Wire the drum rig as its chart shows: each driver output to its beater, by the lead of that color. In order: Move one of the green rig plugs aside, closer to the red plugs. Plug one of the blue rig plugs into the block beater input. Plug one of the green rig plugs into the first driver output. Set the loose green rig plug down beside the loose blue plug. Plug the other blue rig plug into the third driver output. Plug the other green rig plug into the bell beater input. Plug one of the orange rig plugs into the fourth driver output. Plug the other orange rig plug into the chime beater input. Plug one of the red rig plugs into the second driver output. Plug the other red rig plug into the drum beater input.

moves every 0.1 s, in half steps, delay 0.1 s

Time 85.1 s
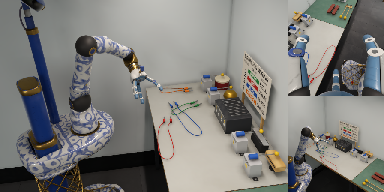C532 R486716600536563431408537486142t500418647i571541647m429541647e423638584

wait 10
R501500499t500506500i495497500m505497500
R500502497t500512500i490494500m510494500
Rt500511500i490494500m510494500
Rt500509499i491495499m509495499
Rt500506500i491495500m509495500
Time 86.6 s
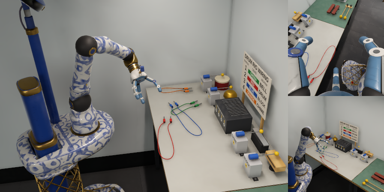C532 R486716600536563431408537486127t500429647i562536647m438536647e423638584

Rt500505500i490495500m510495500
Rt500506500i490494500m510494500
Rt500507500i490494500m510494500
Rt500508500i490494500m510494500
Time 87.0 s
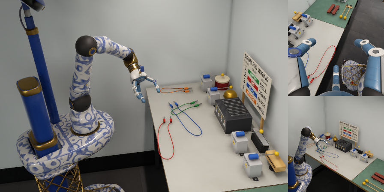C532 R486716600536563431408537486108t500435647i552530647m448530647e423638584

Rt500508500i490494499m510494499
Rt500508500i490494496m510494496
Rt500508500i490494491m510494491 B504501500
Rt500509500i489494487m511494487 B512502500
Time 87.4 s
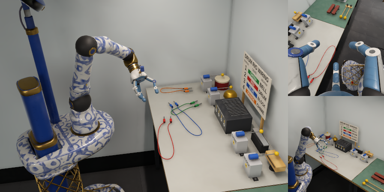C532 R486716600536563431408537486080t500446647i539522646m461522646e423638584

Rt500510497i490494490m510494490 B521503500
Rt500512492i490494494m510494494 B529504500
R503500500t500512489i491495498m509495498 B536505500
Rt500512489i495497499m505497499 B540506500
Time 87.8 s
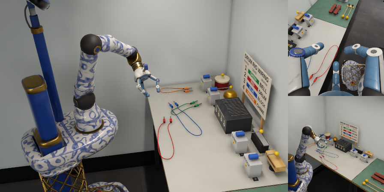C532 R492716605536563431408537486051t500458644i526515633m474515633e429638589

Rt500510493i496498500m504498500 B542506500
Rt500508497 B543506500
R500500500t500506499 B541506500
Rt500505500 B537506500
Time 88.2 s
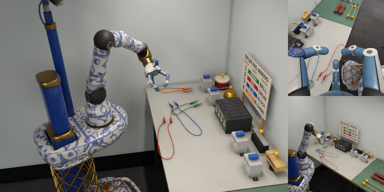C532 R507716616536563431408537486033t500472633i520512633m480512633e443638600

Rt500495501i498499499m502499499 B531505500
Rt500503500i500500499m500500499 B523503500
Ri500500499m500500499 B515502500
Rt500505499i501500500m499500500
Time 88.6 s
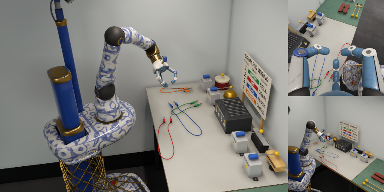C532 R517716624536563431408537486031t500473634i518511632m482511632e453638609

hold
hold
hold
hold
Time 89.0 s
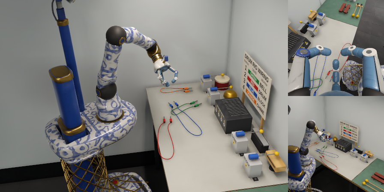C532 R518716625536563431408537486028t500478633i519511632m481511632e454638610

hold
hold
R498496507498490504500
R496494517495480510500
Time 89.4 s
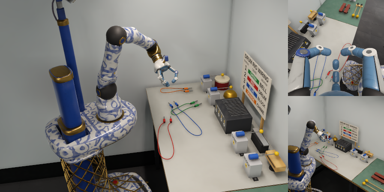C532 R518716625536563431408537486028t500478633i519511632m481511632e454638610

R499500525489472512500
R504510534484470512500
R509522543480468510500
R515530549478468509500e545510540
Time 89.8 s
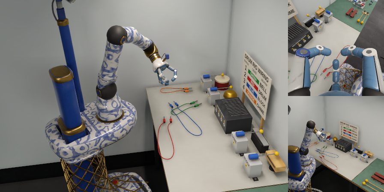C532 R519717631544560434411527464028t500478633i519511632m481511632e455638611

R522538551478468506500e574524531
R524546551480468505500
R524550551480468505500
R524552551481466506500
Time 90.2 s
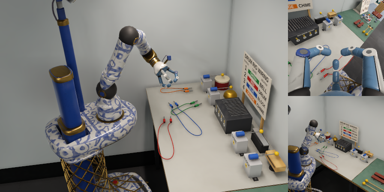C532 R523726642557552436420515441028t500478633i519511632m481511632e469643619

R526552549484464506500
R526552547487464506500
R525550542490464507500e546536515
R525550539491462508500e539534508
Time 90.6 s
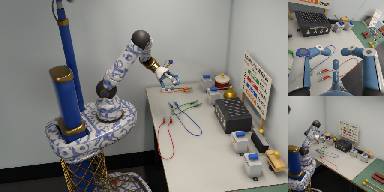C532 R529736653569547446437503422028t500478633i519511632m481511632e483651626

R525548537492462510500e530526503
R522544534492462510500e523520498
R521542532494462511500e519518491
R521540529495462513500
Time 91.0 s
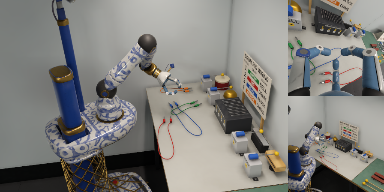C532 R534745660578548460457494410028t500478633i519511632m481511632e490658628

R521538527495462513500
R520536525495462513500
R521536524495462513500
R521534524495462513500
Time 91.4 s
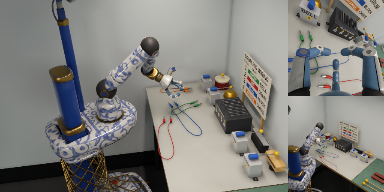C532 R539754666582554478483487402028t500478633i519511632m481511632e493661625

R519532521495464513500
R519532521495464513500e509512465
R520530519494462511500
R520528517494462511500
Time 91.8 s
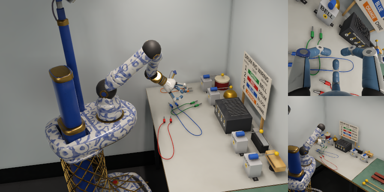C532 R544763673579561499514481403028t500478633i519511632m481511632e495663620

R520528517492462512500
R520528517492464512500
R520528517492464510500
R519526515492462510500
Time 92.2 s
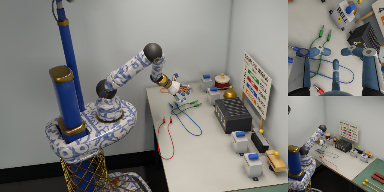C532 R548769677572567515540476412028t500478633i519511632m481511632e497665616

R519526512490462509500
R521526511488464508500e506510486
R519524512490464507500
R519524509490464507500
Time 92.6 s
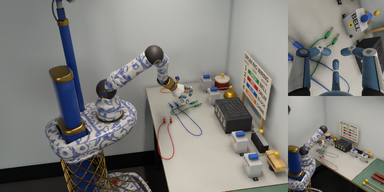C532 R552776680563573527563472428028t500478633i519511632m481511632e498667614

R515520508490468504500
R514518506492474500500
R510512502494482500500
R506506500497488500500
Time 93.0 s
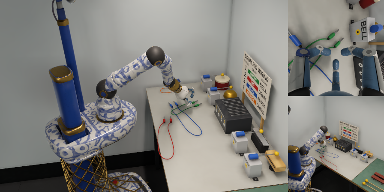C532 R555780682555576534578468445028t500478633i519511632m481511632e499669614

hold
hold
hold
R519514509
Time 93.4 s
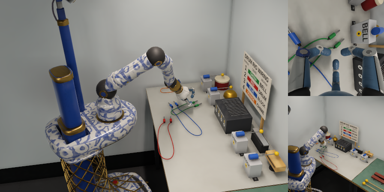C532 R555781682554577535579468448028t500478633i519511632m481511632e500669614

R540530518
R550538522499500501500
R547536519
R532534514
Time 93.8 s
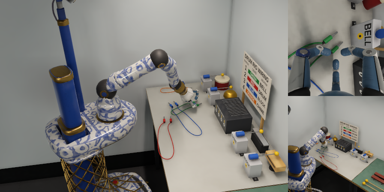C532 R563787686553577535580468449028t500478633i519511632m481511632e504675618

R517532509
R507526505
R501518501
R500510500
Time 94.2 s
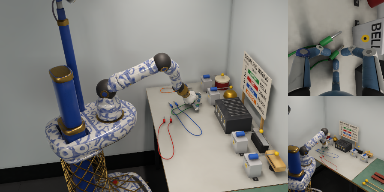C532 R567793687553577535580468449028t500478633i519511632m481511632e508681621

R500504500
hold
Rm500500501
hold
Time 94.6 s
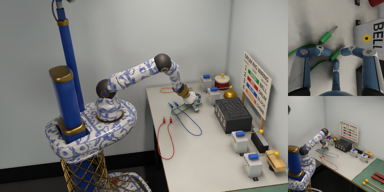C532 R567794687553577535580468448028t500478632i519511632m481511632e508682621

hold
R500506497t500504500i496498500m504497500
R502508496
Rt500504500m504497500
Rt500504500i496498500m504497500
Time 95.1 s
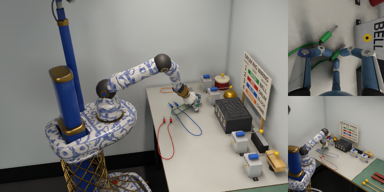C532 R567794687553577535580468448021t500482632i516509632m485510632e508683621

Ri496498500m503497500
Rt500503501
Rt500500499i498499499m502498499
Rt500502498i497498497m504496497
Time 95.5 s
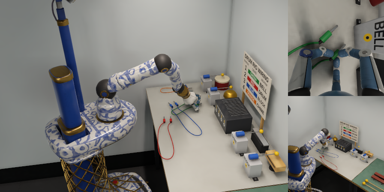C532 R567794687553577535580468449014t500485632i513507632m488508633e508683621

Rt500503497i495497496m506495495
R500502500
R499494499t500504498i496498498m505494496
R497486497
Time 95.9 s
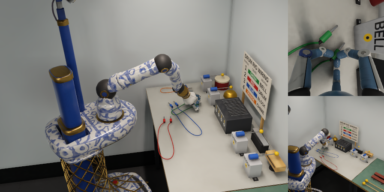C532 R567794687553577535580468449010t500485631i509505629m489509632e508683620

R497474497i500500501m504494497
R494466497t500503499i501501502m503495498
R493462495i502501502m502495497e483468494
R495464494
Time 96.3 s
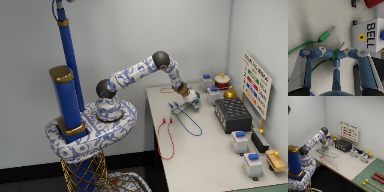C532 R566788686553577535580468449010t500484632i509505629m490508633e506679620

R497478497m502495497
Rt500502499i502501501m500496498
hold
Ri501500500
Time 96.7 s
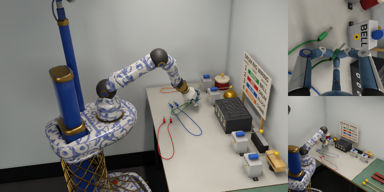C532 R565785686553577535580468449012t500484632i510506631m489508632e504674620

hold
R500498500500502500500
R499490496500512500500
R499480490499522501500i499500500m502497498
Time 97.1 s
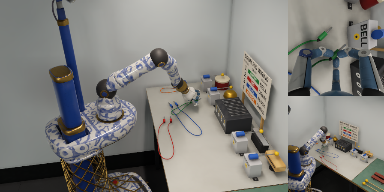C532 R565784686554577534579468447012t500484632i511506630m488507632e504674620

R501478480497532503500
R501480472497536506500m503497498
R502482463497538506500t500503498i499499499m503496497
R501486459497538506500t500504498i498499499m504496497
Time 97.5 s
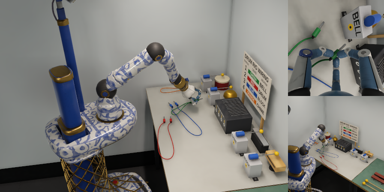C532 R565780681558579521566470431012t500484632i510506630m488507632e500668625

R499488457497540506500m505495497
R498490456498540507500i497499499m506495496e488486511
R497494455498538507500t500505497i497498498m506494495
R497496452498538504500i498499499
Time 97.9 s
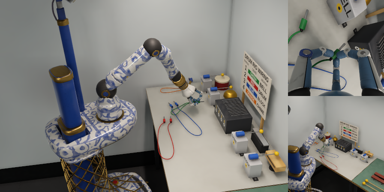C532 R565778671558582504545472415010t500484632i508505629m489508633e496664629

R497496452498538504500i500499500
R494498452498538504500t500504497i501500501m504495496
R490500450499540501500
R488502451497540500500t500503498i502501502m503495497
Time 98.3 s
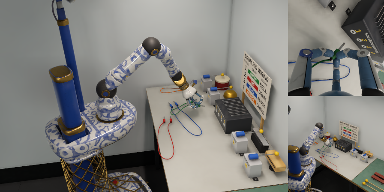C532 R564777660554583488521473406009t500485632i508504629m489508633e495663629

R487502450499538499500m503495496
R487504450499538499500m502495497
R484506450497538497500m503495496
R483510451496538498500t500504497i499499499
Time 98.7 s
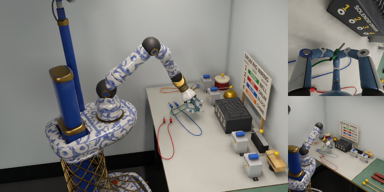C532 R561778649549583473494473404011t500484632i509505630m489508633e495663630

R480512451494538497500
R480514454496538496500m504494496e511516501
R480516454496538496500
R481520455493540495500
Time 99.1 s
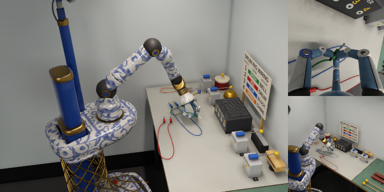C532 R556781639542581459467471410011t500484632i509505630m489508632e496664630

R482524459492538497500t500504498i500500501m503495497
R482530465494536497500
R484534471494534497500
R490534480496528498500
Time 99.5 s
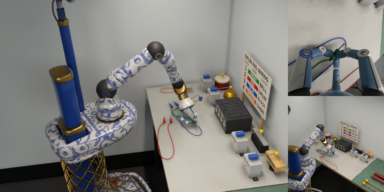C532 R552787630531578446443469424010t500484632i509505630m488508632e500670632

R496526490497518500500
R499518496499510499500
R499514499500506500500i501500500
R500510500t500503498m502497498
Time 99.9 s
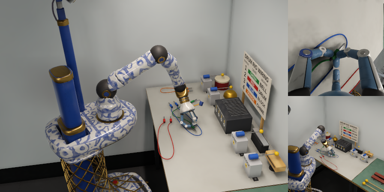C532 R551792628524577441434468432011t500485632i509505630m488508632e504676633

Rt500501499i501500500m501499499
Rt500499500m499500500
Rt500498500i501501500m499501500
Rt500498500i502501500m498501500
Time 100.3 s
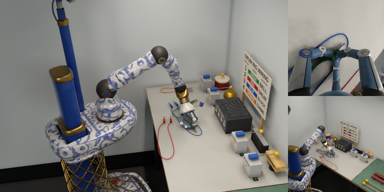C532 R551793628523577441433468432011t500484632i510505630m488508633e505677633

Rt500497500i502502500m497501500
Rt500495500i507505501m494503500
Ri507505502
Rm496502500
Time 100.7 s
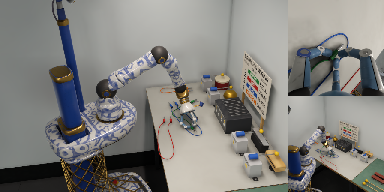C532 R551793628523577441433468432021t500480632i514508631m484510633e505677633

hold
R500498500i502501501
R500488500t500500501
R499476501
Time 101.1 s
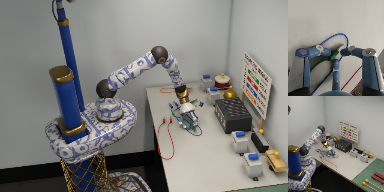C532 R551793628523577441434468432028t500478632i518511632m481511633e505677633

R497462508
R494454514
R494468511
R497488506
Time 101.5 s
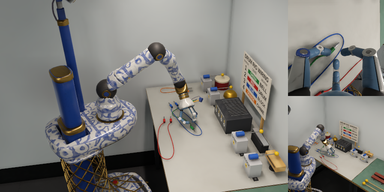C532 R550785630524577441434469432028t500478633i519511632m481511633e501672633

hold
hold
R497494506500488500500
R494490511499476499500
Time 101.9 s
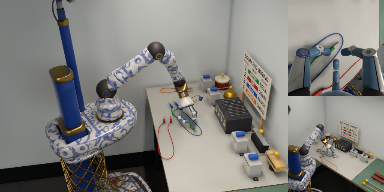C532 R550784630524577441434468432028t500478633i519511632m481511633e501671633

R491488517496470498500
R492490518496464498500
R492492518496462498500e484480501
R492492515497462497500
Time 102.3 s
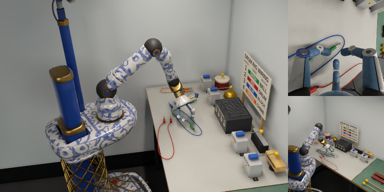C532 R549782634539575446452467419028t500478633i519511632m481511633e497666635

R492494515496462496500
R492494515496462496500
R492494515496462496500
R495494515497462494500
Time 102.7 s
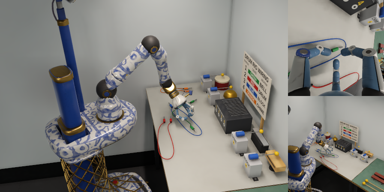C532 R548781638554572457475465410028t500478633i519511632m481511633e494663635

R494496514497464494500
R494496514499462496500
R494496514499462496500
R492496515497462494500
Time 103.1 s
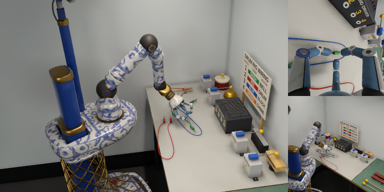C532 R547780641566569470496464407028t500478633i519511632m481511633e492660634

R494498517499462493500
R495498515500462494500
R495498515500462494500e506502462
R495496515500460494500e506502459
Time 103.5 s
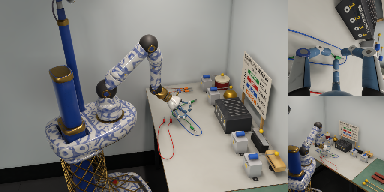C532 R546779645575565491523462410028t500478633i519511633m481511633e492660631

R496496514502460493500
R496498514503462494500
R496498517503462494500
R496498517503462494500
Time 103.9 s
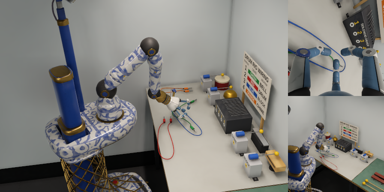C532 R545778649577562513545460420028t500478633i519511633m481511633e493660623

R496498517503460494500
R498498515503460497500
R499498517503460497500
R499498517503462497500
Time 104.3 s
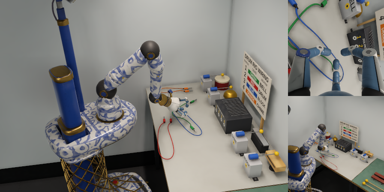C532 R544778653574560532562460433028t500478633i519511633m481511633e493661614

R499498520503460497500
R499498520503460497500
R499498520504460499500
R500498521504462499500
